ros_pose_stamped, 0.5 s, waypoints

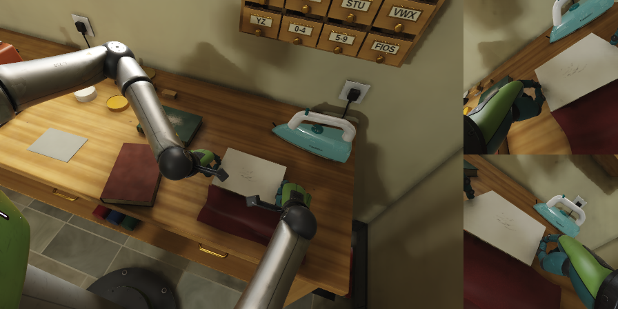R 690 32 42, 2 16 -99, 64 76 14, 0, tips 33 78 94, 28 108 122, 5 40 64, -10 38 59, -22 38 55. L 509 177 50, 7 -5 -100, -59 -81 0, 0, tips 33 -78 94, 29 -110 121, 6 -40 64, -10 -38 58, -22 -38 54. Camera 416 -225 696, 23 57 -79, 95 -31 6
right_pose: {position: {x: 0.6901, y: 0.0321, z: 0.0425}, orientation: {x: -0.338, y: -0.938, z: -0.078, w: 0.016}}
right_gripper: {position: 0.0000}
right_thumb: {thumb_x: 0.0328, thumb_y: 0.0779, thumb_z: 0.0940}
right_index: {index_x: 0.0278, index_y: 0.1078, index_z: 0.1216}
right_middle: {middle_x: 0.0053, middle_y: 0.0402, middle_z: 0.0639}
right_ring: {ring_x: -0.0100, ring_y: 0.0378, ring_z: 0.0589}
right_little: {little_x: -0.0221, little_y: 0.0376, little_z: 0.0545}
left_pose: {position: {x: 0.5085, y: 0.1766, z: 0.0496}, orientation: {x: 0.950, y: -0.310, z: 0.039, w: 0.014}}
left_gripper: {position: 0.0000}
left_thumb: {thumb_x: 0.0330, thumb_y: -0.0781, thumb_z: 0.0943}
left_index: {index_x: 0.0287, index_y: -0.1104, index_z: 0.1215}
left_middle: {middle_x: 0.0057, middle_y: -0.0401, middle_z: 0.0640}
left_ring: {ring_x: -0.0096, ring_y: -0.0376, ring_z: 0.0583}
left_little: {little_x: -0.0218, little_y: -0.0378, little_z: 0.0542}

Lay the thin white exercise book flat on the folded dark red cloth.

right_pose: {position: {x: 0.6536, y: -0.0740, z: 0.0415}, orientation: {x: -0.353, y: -0.932, z: -0.080, w: 0.017}}
right_thumb: {thumb_x: 0.0328, thumb_y: 0.0778, thumb_z: 0.0940}
right_index: {index_x: 0.0377, index_y: 0.1098, index_z: 0.1202}
right_middle: {middle_x: 0.0053, middle_y: 0.0395, middle_z: 0.0647}
right_ring: {ring_x: -0.0100, ring_y: 0.0379, ring_z: 0.0589}
right_little: {little_x: -0.0219, little_y: 0.0376, little_z: 0.0549}
left_pose: {position: {x: 0.4903, y: 0.0711, z: 0.0502}, orientation: {x: 0.937, y: -0.347, z: 0.042, w: 0.015}}
left_thumb: {thumb_x: 0.0328, thumb_y: -0.0782, thumb_z: 0.0950}
left_index: {index_x: 0.0372, index_y: -0.1097, index_z: 0.1201}
left_middle: {middle_x: 0.0057, middle_y: -0.0403, middle_z: 0.0643}
left_ring: {ring_x: -0.0097, ring_y: -0.0381, ring_z: 0.0582}
left_little: {little_x: -0.0213, little_y: -0.0380, little_z: 0.0547}
